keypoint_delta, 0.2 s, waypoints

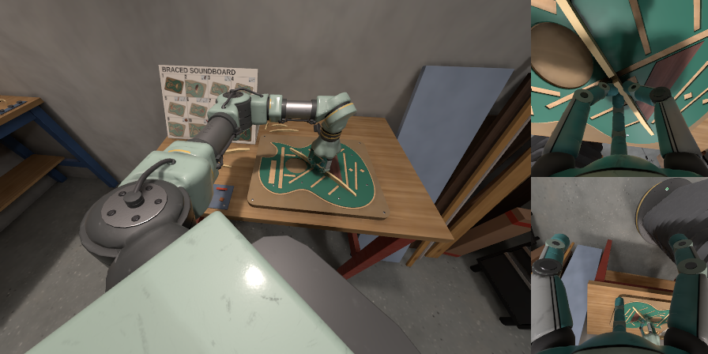R 428 310 -73, 0 100 0, -91 0 42, 142, tips 0 -82 147, 71 41 147, -71 41 147. L 204 491 459, 3 100 4, 76 -5 65, 4, tips 0 13 147, 6 -6 145, -6 -6 145. Base. Head 45 50. Camera 530, 0 77 64, 100 0 0

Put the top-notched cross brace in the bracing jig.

R500500500i500500500m500500500 L499502495503498501510499507t500490495i492507495m507507495 B500500500
